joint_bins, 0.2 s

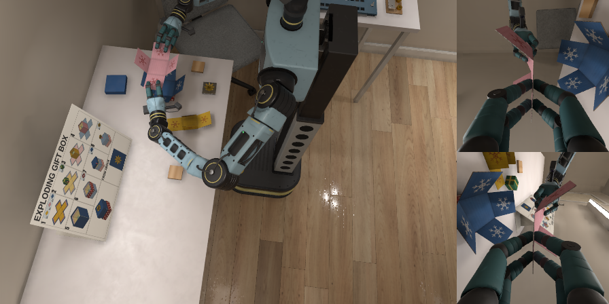R joints 29 50 -44 96 130 -42 -88, 515 -88 997, 29 93 -22, -4 24 97, 0, tips 18 -4 130, 19 7 130, -19 6 130, -19 -5 130. L joints 44 54 -72 92 -6 36 61, 514 80 993, 32 -95 -6, 0 7 -100, 0, tips 18 5 131, 19 -6 131, -19 -7 131, -19 4 131. Torso joints 754. Base. Camera 165 760 2118, 3 -37 -93, -99 -13 2

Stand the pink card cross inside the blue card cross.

146 136 114 138 105 132 156 0 128 128 128 128 128 128 128 128 128 128 128 128 128 128 128 128 128 128 128 1 128 128 128 128 128 128 128 128 128 128 128 128 128 128 128 128
